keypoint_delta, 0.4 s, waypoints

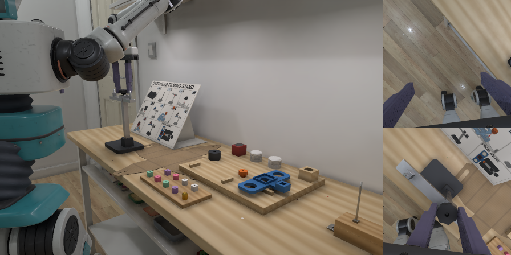R -275 107 1126, 1 100 0, 95 -1 -30, 38. L -632 112 1202, 0 100 0, 100 0 6, 128. Base. Camera 359, 0 23 97, 100 1 0

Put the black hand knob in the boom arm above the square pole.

R501501499537500529462501474 L500500500 B500500500
